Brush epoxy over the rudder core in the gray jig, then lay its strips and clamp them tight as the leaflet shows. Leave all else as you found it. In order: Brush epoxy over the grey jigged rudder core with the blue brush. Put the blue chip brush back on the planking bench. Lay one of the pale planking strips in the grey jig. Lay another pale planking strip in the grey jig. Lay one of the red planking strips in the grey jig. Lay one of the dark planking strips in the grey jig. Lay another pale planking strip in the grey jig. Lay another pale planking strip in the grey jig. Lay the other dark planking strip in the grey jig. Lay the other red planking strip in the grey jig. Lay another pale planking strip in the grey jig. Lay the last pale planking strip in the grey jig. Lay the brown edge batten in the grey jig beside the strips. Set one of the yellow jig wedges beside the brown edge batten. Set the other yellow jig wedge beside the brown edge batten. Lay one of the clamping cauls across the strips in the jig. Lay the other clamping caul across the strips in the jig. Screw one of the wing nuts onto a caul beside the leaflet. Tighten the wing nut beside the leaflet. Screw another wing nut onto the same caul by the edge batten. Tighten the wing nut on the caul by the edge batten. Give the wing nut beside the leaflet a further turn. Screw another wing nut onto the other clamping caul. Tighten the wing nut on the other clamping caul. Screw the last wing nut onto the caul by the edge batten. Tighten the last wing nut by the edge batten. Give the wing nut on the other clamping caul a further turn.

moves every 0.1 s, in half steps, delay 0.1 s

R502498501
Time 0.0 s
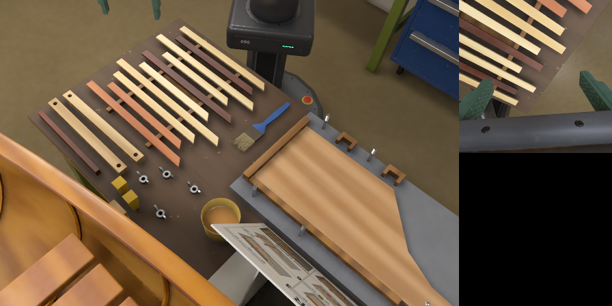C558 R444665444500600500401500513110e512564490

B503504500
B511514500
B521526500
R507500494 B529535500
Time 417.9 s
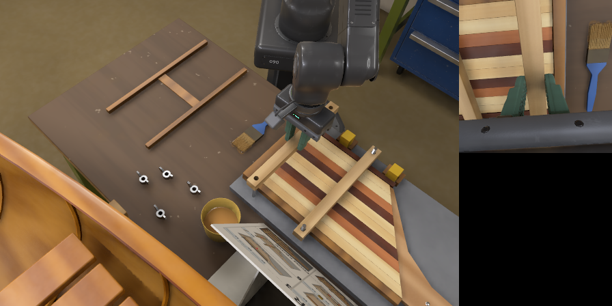C558 R536689373500600500427500569023e553568440

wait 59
R501502502
R501506502
R501510502
R501510502
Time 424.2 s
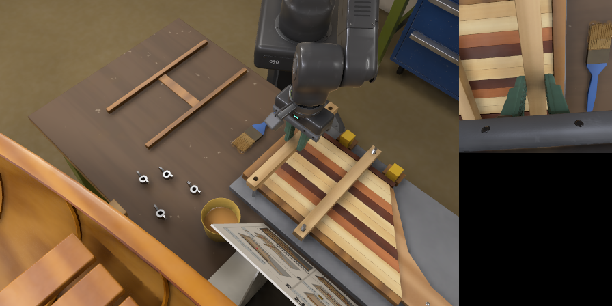C558 R536690373500600500427500569023e553569439

R501508502
R501508502
hold
hold
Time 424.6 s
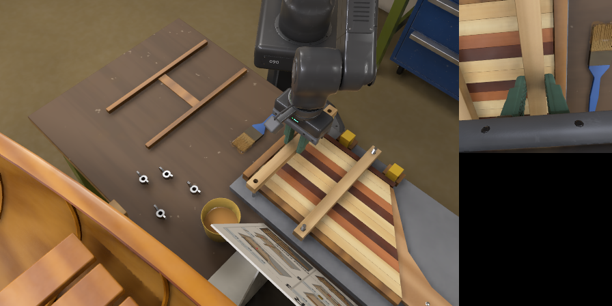C558 R536692373500600500427500569023e553570438

hold
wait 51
R501512502
R501524502
R501528502
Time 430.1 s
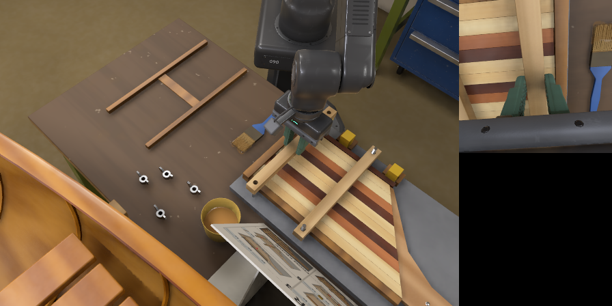C558 R536695373500600500427500569023e553571436

R499524504
R499518502
R501510502500500500515
R501502502501500502509
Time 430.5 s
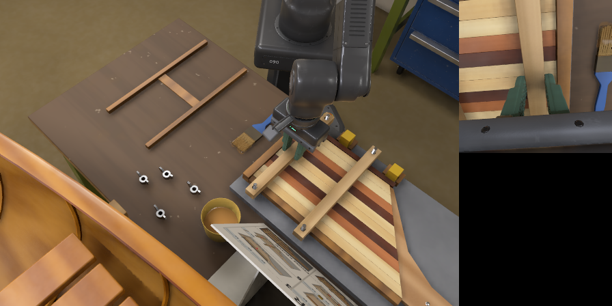C558 R536699373500600500427500569023e553572433

hold
hold
hold
hold
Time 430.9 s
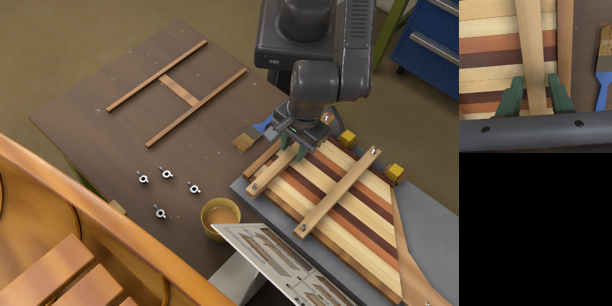C558 R536700373499600500427499569032e554572433

R501496502
R501480502
R501468502
R501476502
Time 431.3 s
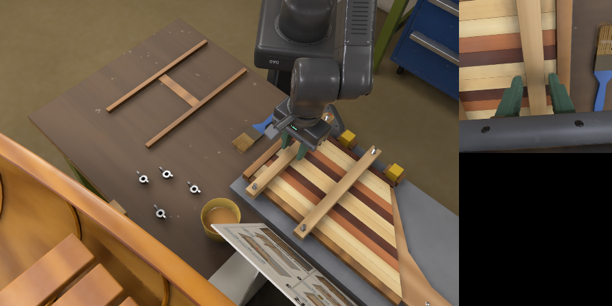C558 R536696373499600500427499569032e554571436

hold
hold
hold
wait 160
R478490496499494498500
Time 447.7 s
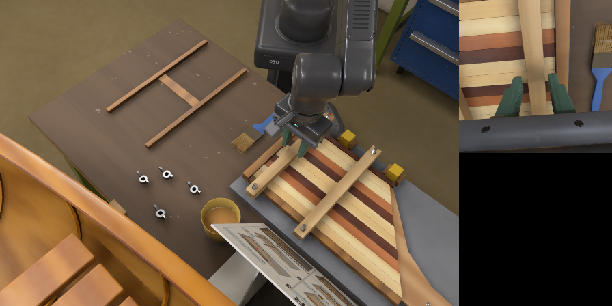C558 R536695373499600500427499569032e554571436

R455484488499486498503
R436486480498462501500
R429492476498440501500
R425496477500430500500
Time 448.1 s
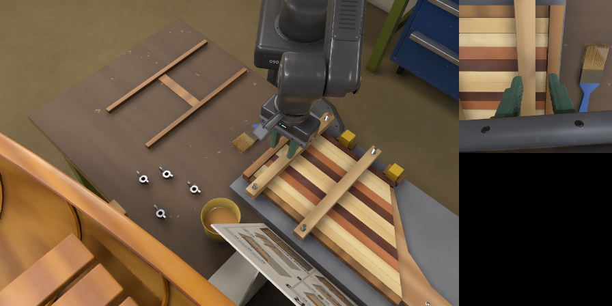C558 R526693370500600500415500552032e548572434

R425498477501428502495
R425500477501426502500
R425502477500426500500
R427506477500428500505
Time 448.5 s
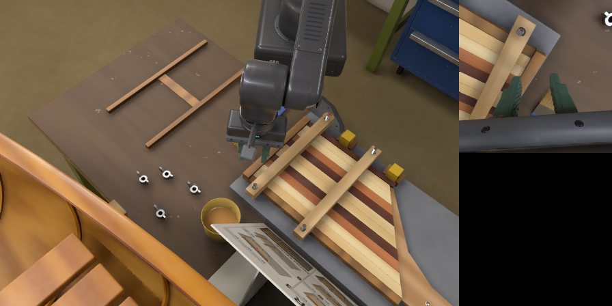C558 R509693364500600500400500500035e539577429

R427512477498428501500
R429520476498428501500
R431526478499430502500
R438530480501438502500
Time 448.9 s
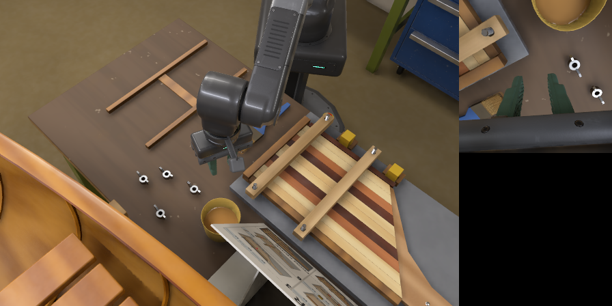C558 R493696359501600500414500448030e531584422

R448530483500450500500
R459524489498470501500
R473516493
R487508497
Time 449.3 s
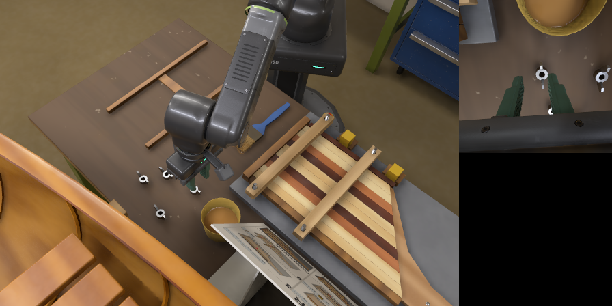C558 R482703355501600500434500425030e525590417

hold
hold
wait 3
R504498501
hold
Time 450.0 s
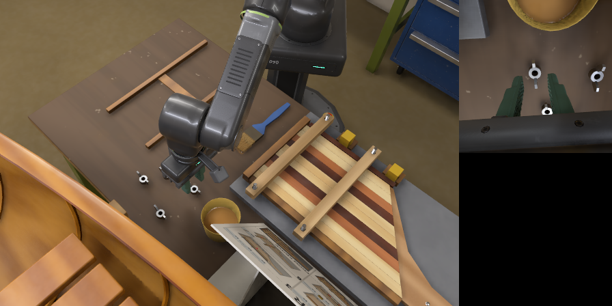C558 R481703355500600500434500425030e525590417

hold
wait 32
R502508501
R502518501
R501528502
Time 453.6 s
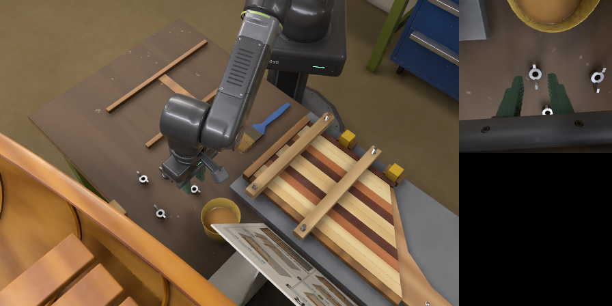C558 R482705355500600500434500425030e524591416

R501534502
R501524502
R502512501
hold
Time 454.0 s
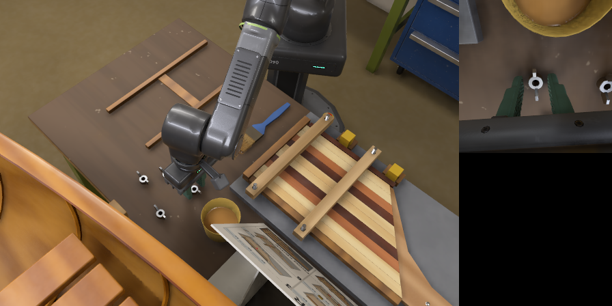C558 R482711355500600500434500425030e523594414

hold
R501498502500502500470
hold
hold
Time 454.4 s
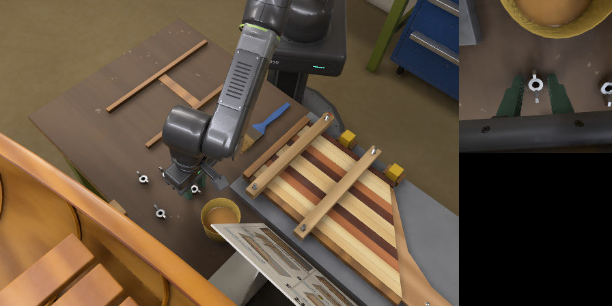C558 R482711355500600500433500425030e523594414

hold
hold
hold
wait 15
R512476497500498500500
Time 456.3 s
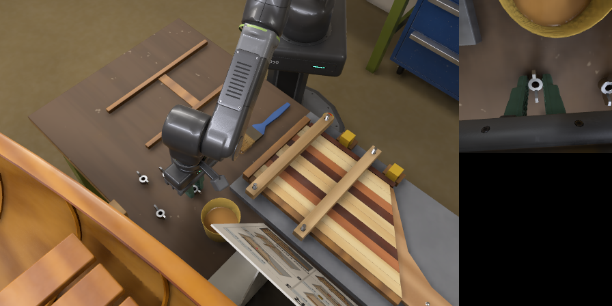C558 R482711355500600500433500425017e523594414

R523452492500490500500
R530438488501466502500
R534436486500442500500
R541440482500430500500
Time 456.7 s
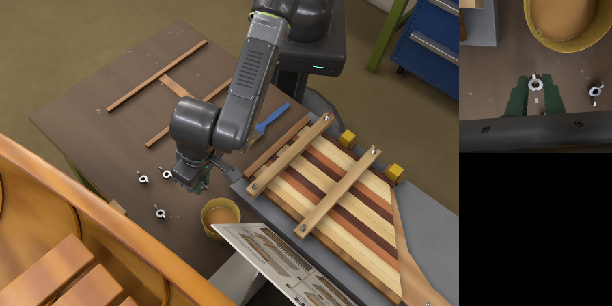C558 R487699352500600500454500411017e528588417

R548448478500428500500
R556460476500430500500
R561468473500430500500
R565480472500428500500
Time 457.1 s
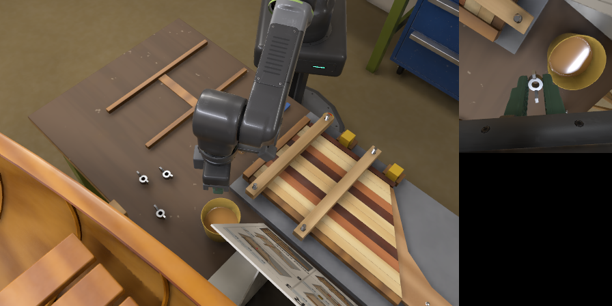C558 R499690347500600500506500400017e535585419

R565490472500428500500
R567496471500430500500
R566498469500430500500
R566498469499428498500
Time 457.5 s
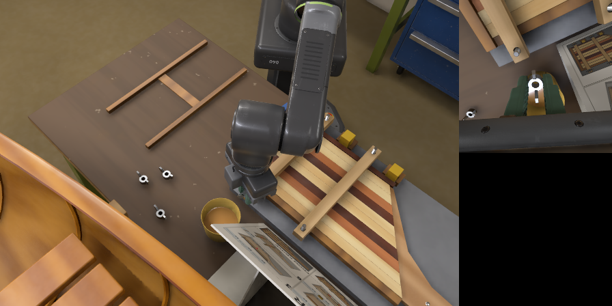C558 R513689340499600500557501418017e543586416

R567498471499428498500
R569498470500430500500
R567500471500432500500
R563504472500442500500
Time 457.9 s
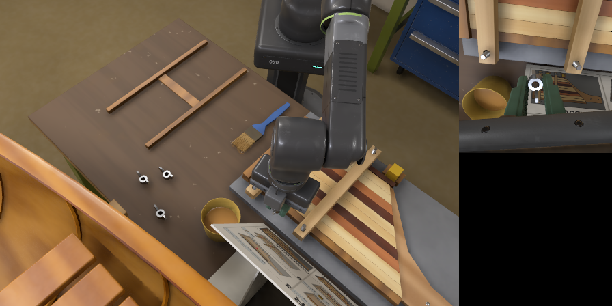C558 R528689333500600500591501459017e550589413

R557506474499456498500
R544508479499476498500
R528510488
R513506496
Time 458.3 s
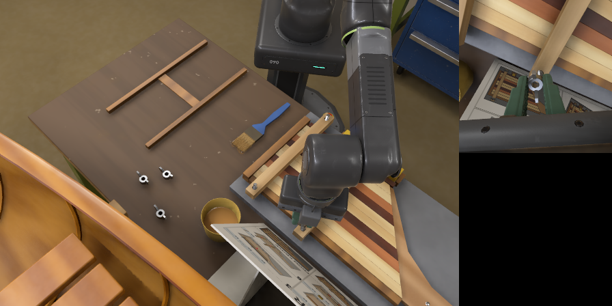C558 R538691328500600501598500478017e554592410

hold
hold
hold
hold
hold
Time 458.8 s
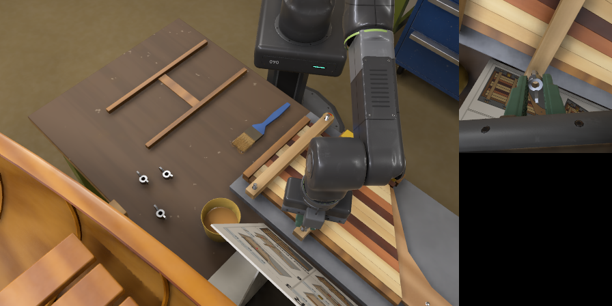C558 R538692328500600500598500478017e554592409

R499498502
R497498503
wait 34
R501502502498500501500
R503506503
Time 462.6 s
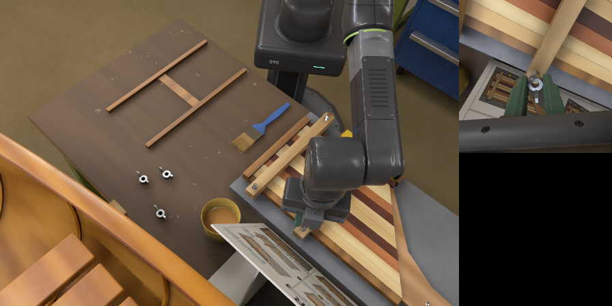C558 R538692328500600500598500478017e554592410

R502506501
R501506502
R499506502
R499506502
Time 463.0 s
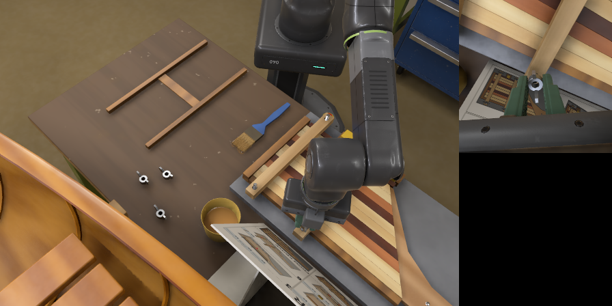C558 R538693328500600499598500478017e554592409

R501508502
R501510502
R501510502
R499510502
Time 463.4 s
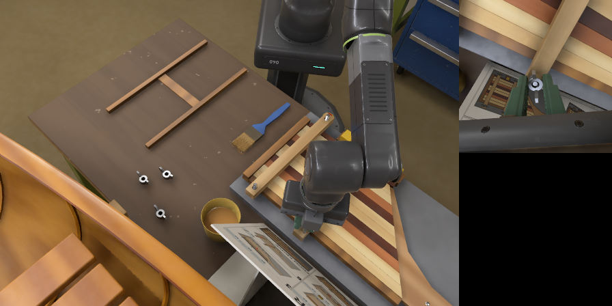C558 R538695328500600500598500478017e554593408

hold
hold
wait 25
R501502504500508500504
R501502504500546500500
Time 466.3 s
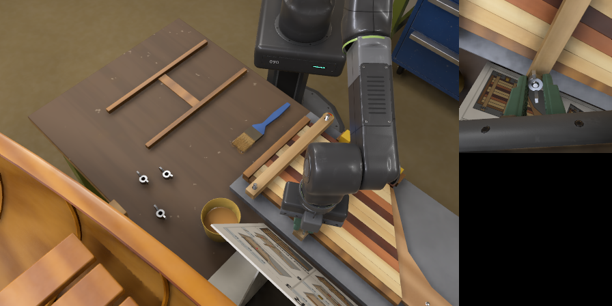C558 R538696328500600500597500477017e554593408

R501502504500588500500
R501502504500608500500
R501502504500612500500
R501502504500612500500
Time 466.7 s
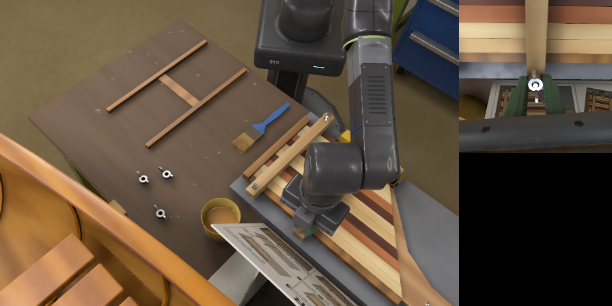C558 R538696328500600499564500423018e554593408

R501502504499612498500
R501502504499612498500
R501502504500612500500
R501502504502612499500
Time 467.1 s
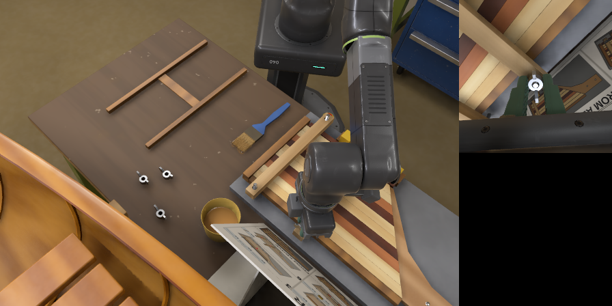C558 R538696328500600499486499401018e555593408

R501502504499612498500
R501502504499612498500
R501502504501612498500
R501502504502612499500
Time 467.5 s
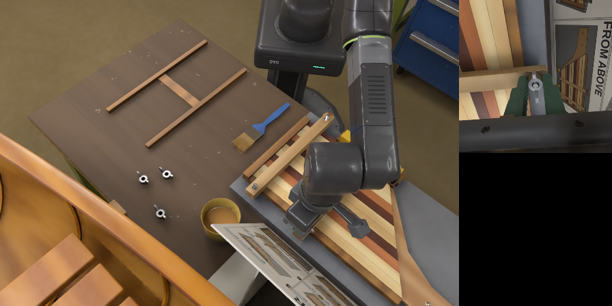C558 R538696328500600499417499444018e554593408

R501502504500612500500
R501502504500612500500
R501502504499612498500
R501502504499612498500
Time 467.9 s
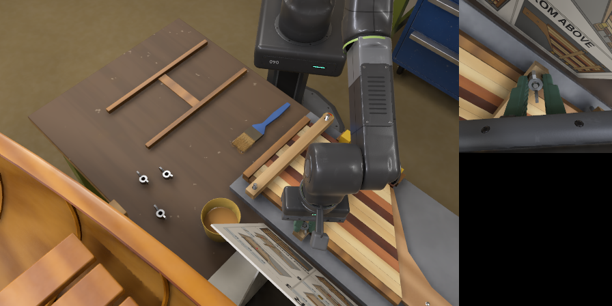C558 R538696328499600500403499523018e554593408

R501502504499612498500
R501502504500612500500
R501502504500612500500
R501500504499612498500
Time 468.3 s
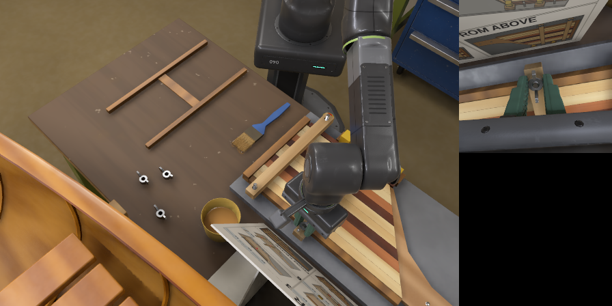C558 R538696328499600499452500588018e555593408

R501500504499614498500
R501500504499614498500
R501500504499612498500
R501500504500612500500
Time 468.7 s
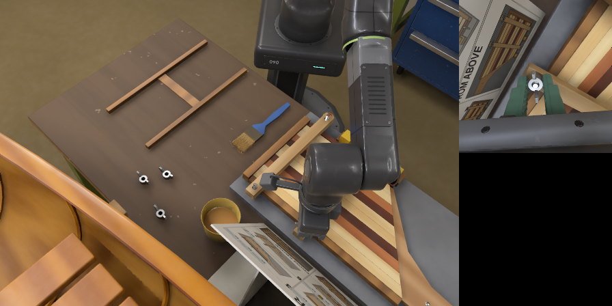C558 R538696328500600499534501594018e554593408

R501500504500612500500
R501500504500612500500
R501500504499604498532
R501500504499564498500
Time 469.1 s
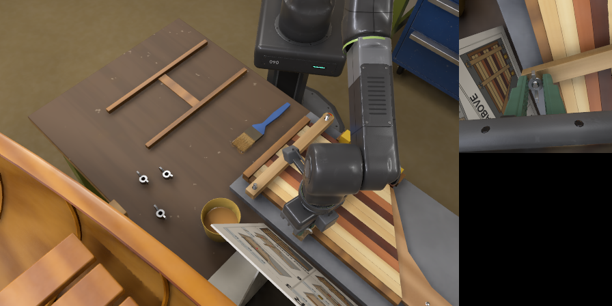C558 R538696328500600500592501539018e554593408

R501500504500522500500
hold
hold
hold
